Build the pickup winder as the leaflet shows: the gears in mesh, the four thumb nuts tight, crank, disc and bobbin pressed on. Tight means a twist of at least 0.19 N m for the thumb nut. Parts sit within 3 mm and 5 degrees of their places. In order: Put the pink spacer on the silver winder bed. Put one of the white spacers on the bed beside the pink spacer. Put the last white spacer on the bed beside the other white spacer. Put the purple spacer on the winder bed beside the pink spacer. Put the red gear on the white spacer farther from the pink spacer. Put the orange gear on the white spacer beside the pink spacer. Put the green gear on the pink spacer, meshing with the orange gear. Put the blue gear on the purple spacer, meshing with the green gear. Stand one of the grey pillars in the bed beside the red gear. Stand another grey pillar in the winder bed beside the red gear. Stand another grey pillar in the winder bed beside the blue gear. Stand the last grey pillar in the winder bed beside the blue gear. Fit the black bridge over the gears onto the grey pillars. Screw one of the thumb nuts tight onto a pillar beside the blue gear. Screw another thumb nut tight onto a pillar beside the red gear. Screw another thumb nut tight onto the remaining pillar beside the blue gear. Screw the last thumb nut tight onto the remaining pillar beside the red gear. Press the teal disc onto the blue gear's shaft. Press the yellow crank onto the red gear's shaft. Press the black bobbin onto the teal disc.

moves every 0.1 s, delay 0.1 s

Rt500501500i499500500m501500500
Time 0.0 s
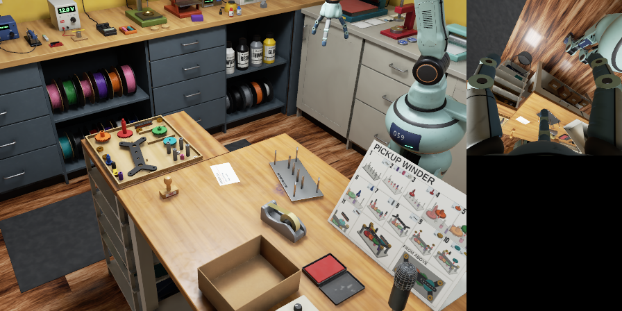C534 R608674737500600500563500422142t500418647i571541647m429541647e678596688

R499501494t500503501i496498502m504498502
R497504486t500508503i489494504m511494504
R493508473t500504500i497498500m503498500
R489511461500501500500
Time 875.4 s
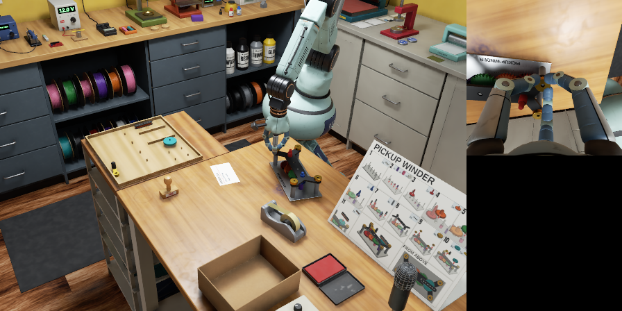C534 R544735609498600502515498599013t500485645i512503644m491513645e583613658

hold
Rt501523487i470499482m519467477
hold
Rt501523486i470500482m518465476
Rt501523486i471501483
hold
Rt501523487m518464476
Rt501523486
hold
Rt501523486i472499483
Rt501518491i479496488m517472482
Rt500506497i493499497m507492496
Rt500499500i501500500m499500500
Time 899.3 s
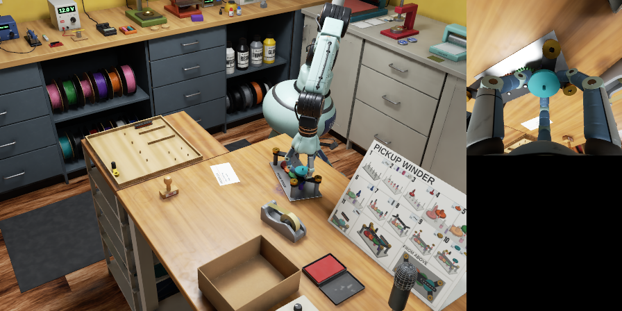C534 R565733572499600498431498428045t500469645i526515645m473516645e591626643

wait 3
R500508500
R500505500
R500502500
R500500500
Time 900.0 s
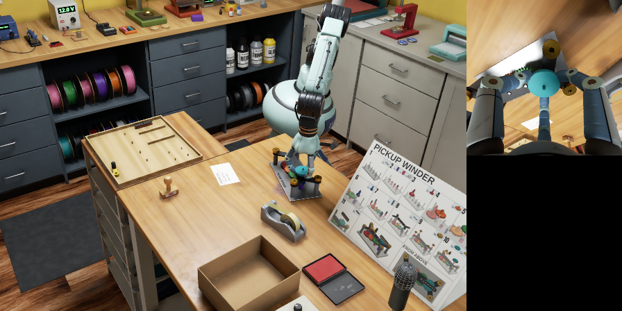C534 R565733572499600499431499428045t500469645i526515645m473516645e591626643

R500500500
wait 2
Rt500513496i484491494m516490494
Rt500501500i499500500m501500500
Rt500498500i502501500m499501500
Rt500496500i503502500m497502500
Rt500492500i507504500m494503500
Rt500492500i508504500m493504500
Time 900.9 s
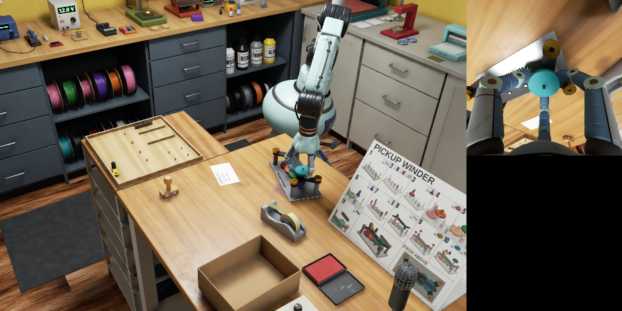C534 R565733572499600499431499428052t500466646i528517646m470518646e591626643

Rt500495501i506503501m496502501
hold
Rt500511501i491494501m510494501
Rt500512500i490494500m510494500
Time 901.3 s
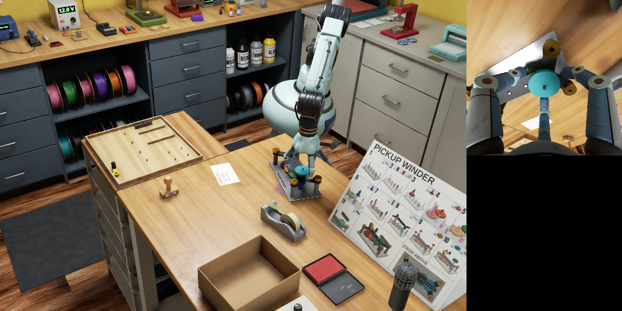C534 R565733572499600499431499428066t500459647i535521646m465521647e591626643

Rt500512500i490494500m510494500
Rt500506498i493496498m508495497
Rt500515494i481489492m520488491
Rt500524489i471483484m530482483
